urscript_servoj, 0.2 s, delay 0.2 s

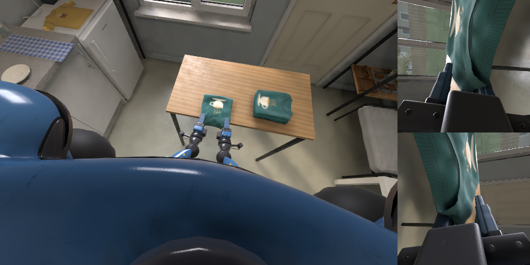R joints -38 -18 92 -92 -35 10, 471 -70 858, 98 4 -21, 21 2 98, 38. L joints -37 -18 92 -92 -33 11, 471 71 856, 98 -6 -21, -21 1 -98, 38. Torso joints 720. Base. Camera 85 12 1620, 36 8 -93, 21 -98 0
servoj([-0.6653, -0.3117, 1.6053, -1.6023, -0.6041, 0.1747]) # right
rq_move(151) # right
servoj([-0.6493, -0.3131, 1.6011, -1.6122, -0.5766, 0.1938]) # left
rq_move(152) # left
set_torso([0.720])
set_base([0.000, 0.000, 0.0000])

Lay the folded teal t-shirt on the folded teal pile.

servoj([-0.6710, -0.3101, 1.5960, -1.6110, -0.6099, 0.1874]) # right
rq_move(195) # right
servoj([-0.6558, -0.3144, 1.5970, -1.6177, -0.5831, 0.2022]) # left
rq_move(195) # left
